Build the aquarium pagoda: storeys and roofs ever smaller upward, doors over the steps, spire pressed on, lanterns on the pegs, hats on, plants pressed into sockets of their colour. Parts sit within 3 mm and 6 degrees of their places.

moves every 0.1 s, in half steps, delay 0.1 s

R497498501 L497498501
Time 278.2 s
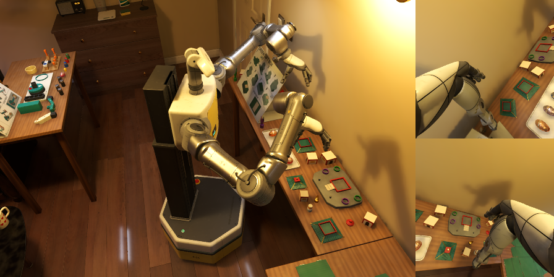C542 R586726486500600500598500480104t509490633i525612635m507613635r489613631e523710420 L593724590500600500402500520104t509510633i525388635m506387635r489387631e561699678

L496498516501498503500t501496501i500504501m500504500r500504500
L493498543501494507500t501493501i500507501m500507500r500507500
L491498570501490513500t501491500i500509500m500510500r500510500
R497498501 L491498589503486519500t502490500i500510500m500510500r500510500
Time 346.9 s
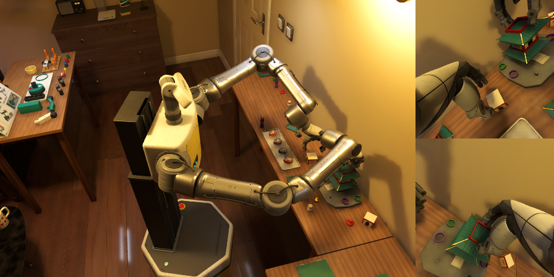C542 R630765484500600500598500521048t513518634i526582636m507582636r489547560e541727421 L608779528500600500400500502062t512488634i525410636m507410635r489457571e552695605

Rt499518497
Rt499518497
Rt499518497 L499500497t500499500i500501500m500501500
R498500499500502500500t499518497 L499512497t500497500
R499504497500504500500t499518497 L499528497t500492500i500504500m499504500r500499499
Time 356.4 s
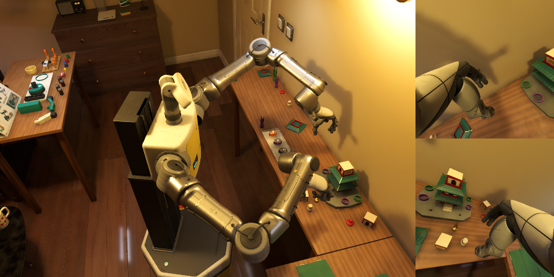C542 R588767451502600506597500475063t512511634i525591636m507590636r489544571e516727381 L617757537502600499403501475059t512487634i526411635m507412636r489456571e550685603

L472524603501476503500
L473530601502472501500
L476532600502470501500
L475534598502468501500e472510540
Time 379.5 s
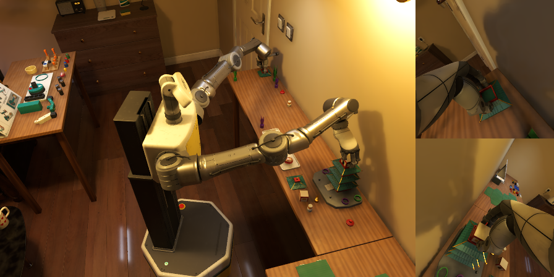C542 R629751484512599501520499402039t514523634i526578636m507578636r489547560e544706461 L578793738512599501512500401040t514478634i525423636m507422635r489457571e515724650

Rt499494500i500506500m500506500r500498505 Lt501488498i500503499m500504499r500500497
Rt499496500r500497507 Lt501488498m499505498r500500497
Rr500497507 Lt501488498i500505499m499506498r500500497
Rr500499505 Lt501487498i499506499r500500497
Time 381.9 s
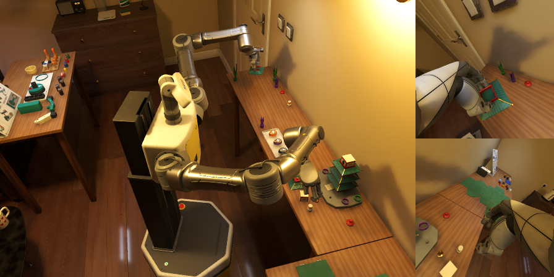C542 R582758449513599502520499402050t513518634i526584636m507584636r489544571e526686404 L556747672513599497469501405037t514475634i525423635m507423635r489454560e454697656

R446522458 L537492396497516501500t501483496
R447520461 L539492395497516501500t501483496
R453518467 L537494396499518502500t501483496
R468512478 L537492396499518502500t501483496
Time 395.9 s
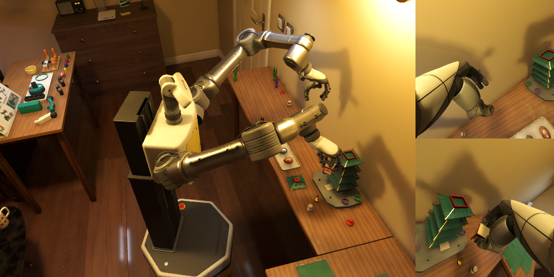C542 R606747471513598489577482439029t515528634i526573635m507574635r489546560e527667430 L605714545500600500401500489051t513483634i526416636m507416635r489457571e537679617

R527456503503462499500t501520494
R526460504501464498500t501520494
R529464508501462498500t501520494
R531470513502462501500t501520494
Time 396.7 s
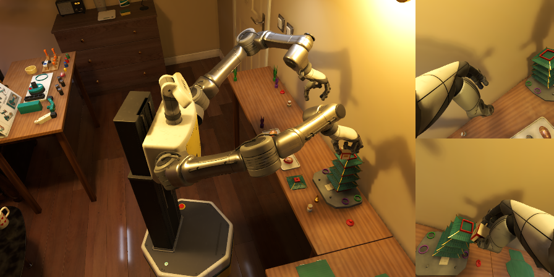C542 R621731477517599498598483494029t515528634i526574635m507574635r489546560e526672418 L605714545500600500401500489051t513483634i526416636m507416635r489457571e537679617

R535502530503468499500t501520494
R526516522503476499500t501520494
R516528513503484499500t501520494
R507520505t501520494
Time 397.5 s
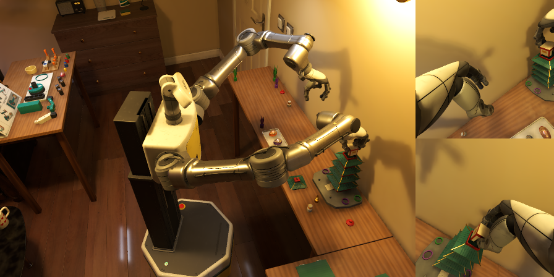C542 R630735484517599503597483520029t515528634i526574635m507574635r489546560e532683419 L605714545500600500401500489051t513483634i526416636m507416635r489457571e537679617

Rt501520494
Rt501520494
R497504497500498500500t501520494
R497512497t501520494
R497514497502498501500t501520494
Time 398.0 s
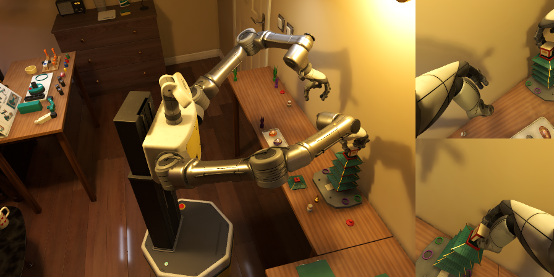C542 R630736484517599503596483521029t515528634i526574635m507574635r489546560e532684418 L605714545500600500401500489051t513483634i526416636m507416635r489457571e537679617

R497514497t501520494
R499514497t500520494
R498514499t500520494
Rt500520494
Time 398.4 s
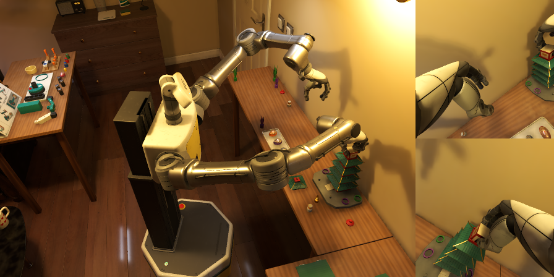C542 R630739484516599504596483521029t515528634i526574635m507574635r489546560e533686418 L605714545500600500401500489051t513483634i526416636m507416635r489457571e537679617

Rt500520494
Rt500519494
Rt500519494
Rt500515496i499492498m500493498 Lt500498500i500502500m500502500
Rt500505499i500497499m500498499 Lt501495500i500505500m500505500
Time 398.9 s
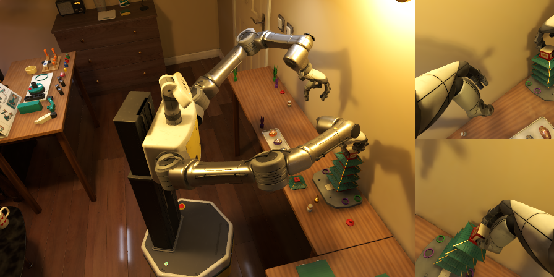C542 R630740484516599504596483521029t515528634i526574635m507574635r489546560e533686418 L605714545500600500401500489051t513483634i526416636m507416635r489457571e537679617

Rt500500501i500501500m500501500 Li500506500m500505500
Rt500499500 Lt501496500i500505500m500505500
Ri500501500m500501500 Lt501496500
Rt500500499i500501500m500501500 Lt500496499i500503499m500502499
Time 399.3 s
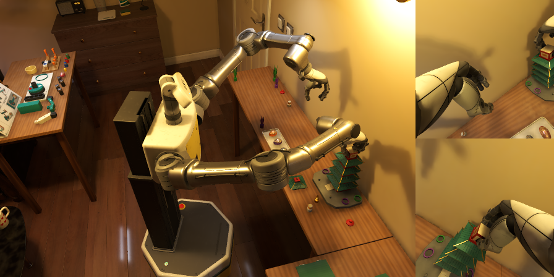C542 R630740484516599504596483521033t515526634i526575635m507575635r489546560e533686418 L605714545500600500401500489039t514478634i526423636m507422635r489457571e537679617

Rt500498500i500503500m500503500 Lt500501500i500501500m500501500
R496498498t499494500i500505500m500505500r500499503 Lt499500500i500501500
Rr500499506 Lt500494499i499503499m500503499r500500499
Rt499497500r500499506 Lt500499500i500499500m501500500r500500501
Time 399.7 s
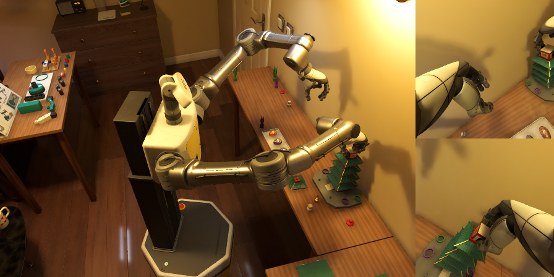C542 R630740484516599504596483521041t514522634i526579635m507579635r489545562e533686418 L605714545500600500401500489036t514476634i526424635m507424635r489457571e537679617

R496494498r500499506 L496500494m500499500r500500501
R497478497r500499505 L490516483
R496464488500504500500 L483536467
R490464461499510502500 L478554454
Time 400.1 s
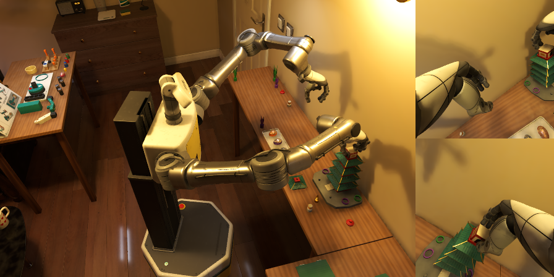C542 R630737483516599504596483521044t514521634i526581635m507581635r489544570e533686418 L604717542500600500401500489036t514475634i526423635m507423635r489457572e538679617

R485476433501518503500 L475564446
R484502420503524503500 L471570438
R483526417503526503500e481494466 L472572436
R484542424501524503500 L471574438
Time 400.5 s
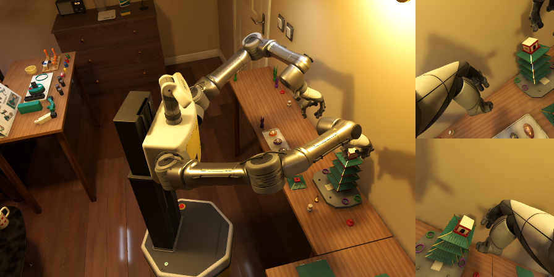C542 R628735469515599503599485506044t514521634i526581635m507581635r489544571e528682411 L598731530500600500401500489036t514475634i526423635m507423635r489457572e543682612

R485544433500522504500 L471574440
R486546440500522504500 L471574440
R487546443501522503500 L471574440
R487546443501522503500 L471572440
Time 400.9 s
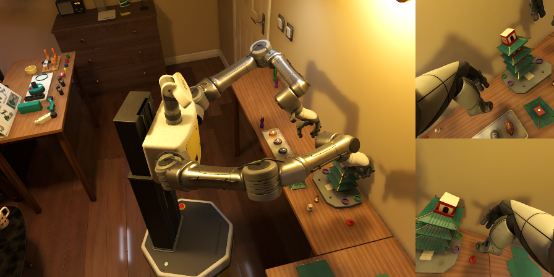C542 R625746455513599502599487489044t514521634i526581635m507581635r489544571e525682405 L593748517500600500401500489036t514475634i526423635m507423635r489457572e551687602

R487546443503520503500 L471574438
R488546445503520503500 L471574438e531532431
R486546444501520503500 L471572440
R486546444501520503500 L473568445
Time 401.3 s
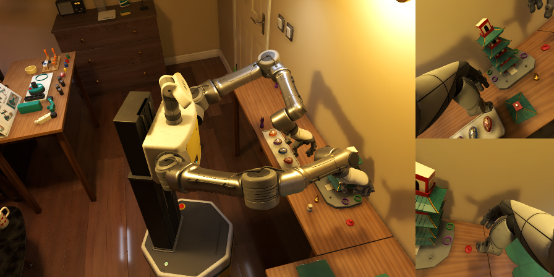C542 R623755444511599502596490476044t514521634i526581635m507581635r489544571e523684400 L588763506500600500401500489036t514475634i526423635m507423635r489457572e558693588

R487544447502520501500e500514489 L476562453
R489540452502518501500 L483554469
R490530461502514501500 L491544485
R493518480499508502500 L497524497
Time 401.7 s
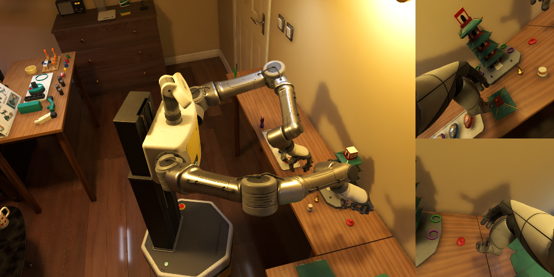C542 R621766431511599503592491461044t514521634i526581635m507581635r489544571e522687397 L583778495500600501401500489036t514475634i526423635m507423635r489457572e563701576

L498506499
hold
hold
hold
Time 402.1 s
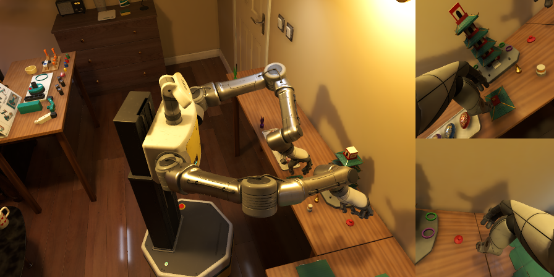C542 R620767430510599502591492459044t514521634i526581635m507581635r489544571e522688396 L583780494500600500401500489036t514475634i526423635m507423635r489457572e563703574

hold
R497498501
L498498504
R498498504 L500498506
hold
L499500502
hold
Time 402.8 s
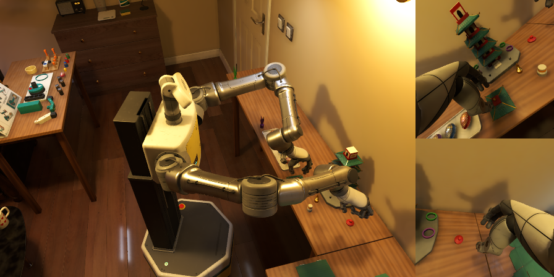C542 R620767430510599502591492459044t514521634i526581635m507581635r489544571e522688396 L583780495500600500401500489036t514475634i526423635m507423635r489457572e563703575

hold
L497514501
L497532501
L497544501
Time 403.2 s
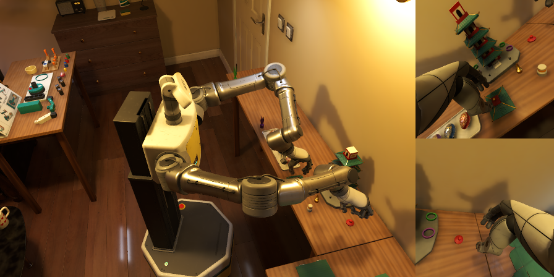C542 R620767430510599502591492459044t514521634i526581635m507581635r489544571e522688396 L583781495500600500401500489036t514475634i526423635m507423635r489457572e563704575

L497546501
L497540501
L497528501
L497514501
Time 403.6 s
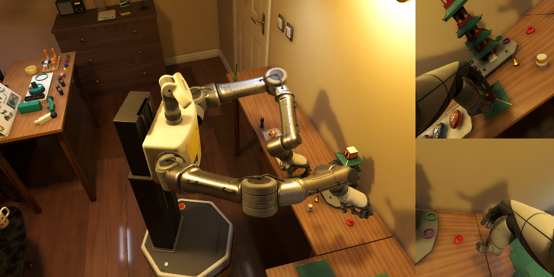C542 R620767430510599502591492459044t514521634i526581635m507581635r489544571e522688396 L583791495500600500401500489036t514475634i526423635m507423635r489457572e564709573

hold
hold
Lt500499500i500502500m500501500
Lt501496500i500505500m500504500
Lt501493500i500508500m500508500
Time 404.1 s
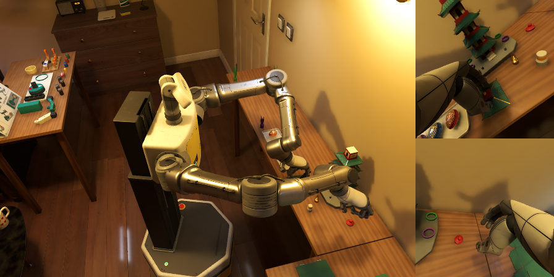C542 R620767430510599502591492459044t514521634i526581635m507581635r489544571e522688396 L583793495500600500401500489035t514475634i526424635m507424635r489457572e565711573

Lt501491500i500505500m500510500
Lt500497500i500505500m500504500
Lt500502500i500501500m500499500
Lt500495499i499503499m500502499r500500499
Lt501491498i499503499m500504499r500500497
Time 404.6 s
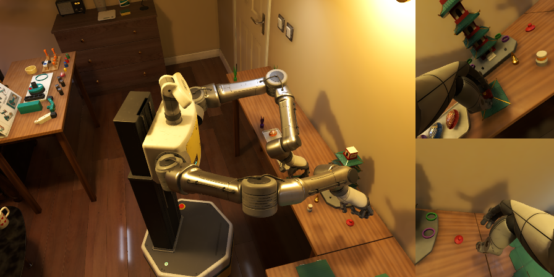C542 R620767430510599502591492459044t514521634i526581635m507581635r489544571e522688396 L583793495500600500401500489023t515470634i526431636m507431635r489457572e565711573

L499496502t501490498i499505499m500505499
L499480502t501490497i499506498m500506498r500500497
L500458500t501489497i499507498m500507498r500500497
L506434500t501488497i499508498r500500497
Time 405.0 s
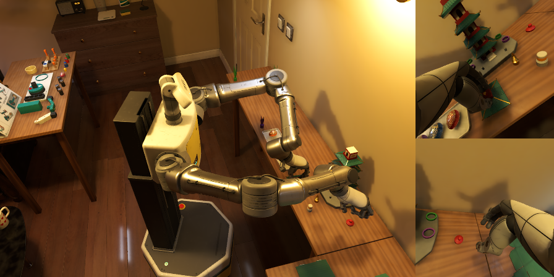C542 R620767430510599502591492459044t514521634i526581635m507581635r489544571e522688396 L583791495500600500401500489020t516468634i525432635m507432635r489457568e564710573

L513418499t501486496m499507497r500500497
L520406498500498500500t501485496r500499497
L526400496500496500500t501484496i499508498m499508497r500499497
L528396494500496500500t501484495r500499497
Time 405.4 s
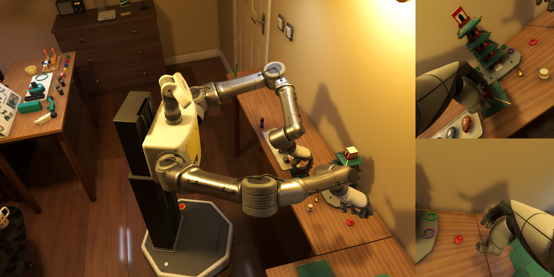C542 R620767430510599502591492459044t514521634i526581635m507581635r489544571e522688396 L586775494500600500401500489019t515468634i525433635m506433635r489456564e563700575

L528396496t501484495r500499498
L527396498500496500500t501484495r500499498
L526396496t501484495i499509497r500499499
L528398494500496500500t500484496r500499499
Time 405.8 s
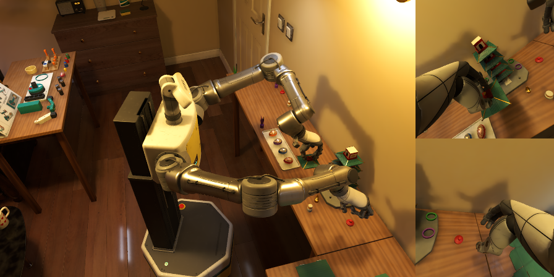C542 R620767430510599502591492459044t514521634i526581635m507581635r489544571e522688396 L593753493500600500401500486019t516468634i525433636m506433635r489455561e559689576

L535400493t500484495
L550412490500496500500t500484495i499508497
L564426486t500484495
L582450480499496497500t500484495
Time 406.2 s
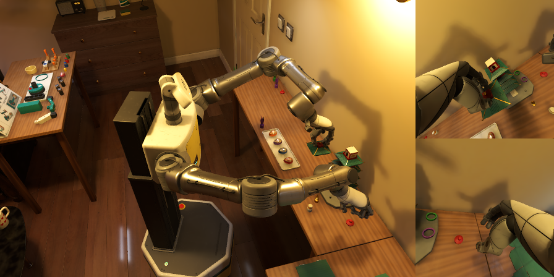C542 R620767430510599502591492459044t514521634i526581635m507581635r489544571e522688396 L601732492499600500401499483019t516468634i526433635m506433635r489454560e557681573

L594472476t500484496
L594488476499498497500t500484496
L584500481499496497500t500484496
L560516486t500484495
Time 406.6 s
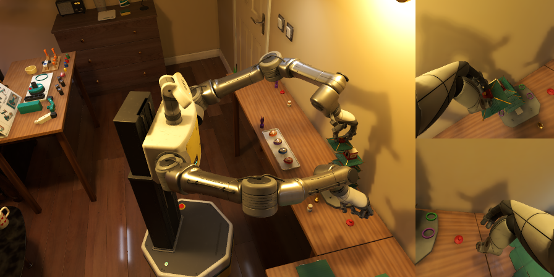C542 R620767430510599502591492459044t514521634i526581635m507581635r489544571e522688396 L620725487498600500402498481019t515468634i526433635m506433635r489454560e557682561

L534528492t500484495
L514520497500500496500t500484495
L504508502t500484495
Lt500484495
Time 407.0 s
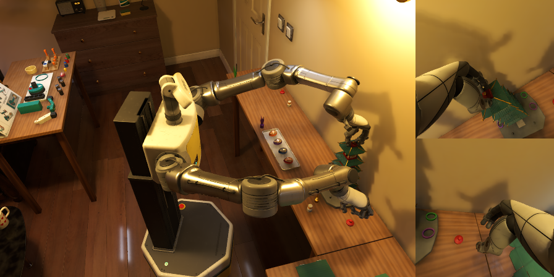C542 R620767430510599502591492459044t514521634i526581635m507581635r489544571e522688396 L630728484499600500402499480019t515468634i526433635m506433635r489454560e558686554

Lt500484495
Lt500484495
Lt500484495
Lt499484495
L498502504501500498500t499484495m500508496
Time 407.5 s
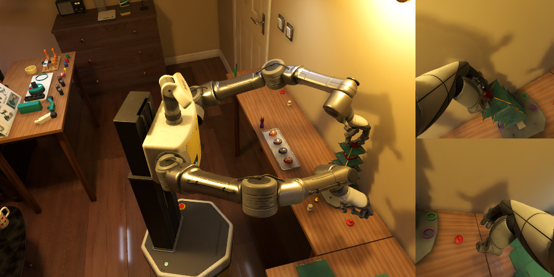C542 R620767430510599502591492459044t514521634i526581635m507581635r489544571e522688396 L630729484500600500402500480019t516468634i526433635m506433635r489454560e559686554

L503506503503500499500t499484495
L501510503t499484495
L499512502t499484495i499507498
L497510503t499484495
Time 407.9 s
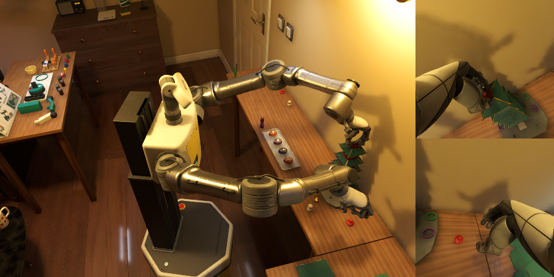C542 R620767430510599502591492459044t514521634i526581635m507581635r489544571e522688396 L631731484500600501402501480019t515468634i526433635m507433635r489454560e559687553

L495506502t499484495
L495502502t499484495
Lt499484495
Lt499484495
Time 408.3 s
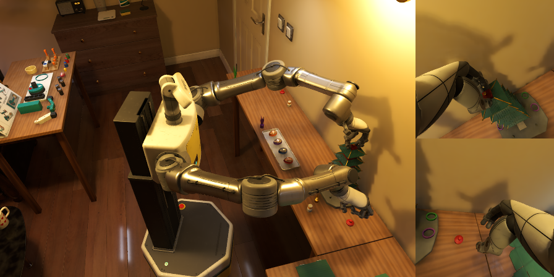C542 R620767430510599502591492459044t514521634i526581635m507581635r489544571e522688396 L630732484501600501402501480019t516468634i526433635m507433635r489454560e559688554

Lt499484495
Rt500502500i500498500m500498500 Lt499488497i499506499m500506498
Rt501505500i500495500m500495500 Lt500496499i500502499m500502499
Ri500495500 Lt500501500i500499500m500499500
Rt501504500i500495500m500495500
Rt501504500i500496500m500496500 Li500499500m500499500
Rt500501500i500499500m500499500 Lt500501500i500499500m500499500
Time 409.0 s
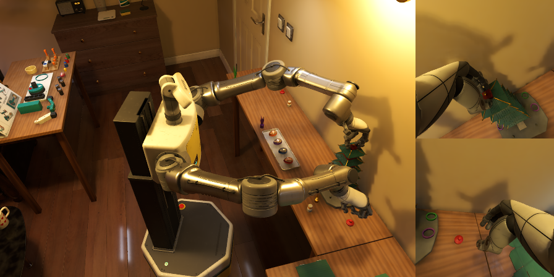C542 R620767430510599502591492459034t514525634i526575635m507575635r489544571e522688396 L630732484500600501402501480022t515470634i526432635m507431635r489454560e559688554

Rt500507499i499496499m500497499r500500499 Lt500503500i500497500m500497500
Rt500501500i500499500m500499500r500500501 Lt499506500i500494500m500494500r500501503
Rt500505499i500497499m500497499r500499500 Lt499504500r500502506
Rt500498501i500501501m500501501r500500501 Lt500501500r500503507
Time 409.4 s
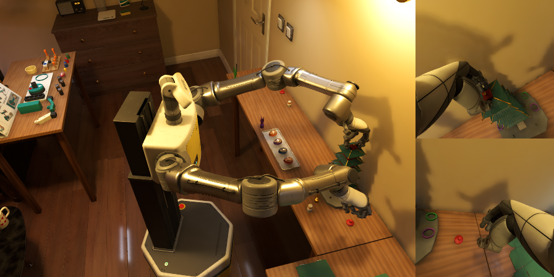C542 R620767430510599502591492459025t515530634i525571635m507572635r489544571e522688396 L630732484500600501402501480029t515473634i526428635m507428635r489454561e559688554

R496498505500502500500 L497496503r500501506
R489500517502510501500 L496480505r500500505
R480504533502520501500 L493464512r500500503
R474506548502528501500 L476468538498496499500
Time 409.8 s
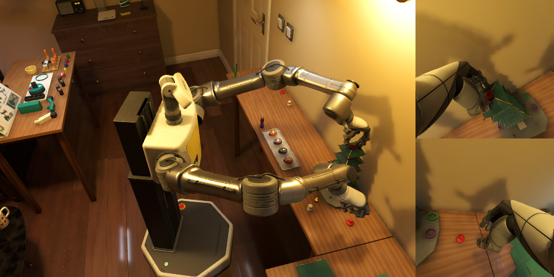C542 R619768432510599503589493454028t515528635i525572636m507573636r489544571e522687397 L630730485500600501402501480033t515474634i526425635m507425635r489456570e559687554

R469508559504534502500 L461486564496490498500r500500501
R465510563504536502500 L453504582496486498500
R465512563504538502500 L445514590496486500500
R466512562504538502500 L443520591497486501500
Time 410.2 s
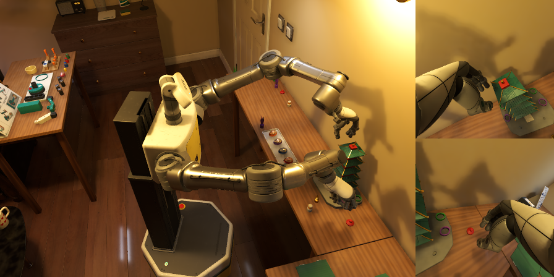C542 R612770444510599503574495433028t515528635i525572636m507573636r489544572e527685406 L622728498502600499404502473033t515474634i526425635m507425635r489456571e558683568

R463512563504538502500 L443520591497486501500
R463512563504538502500 L445520592497486501500
R463512563504538502500 L447522595497484503500
R467512560504536502500 L458524597497484503500
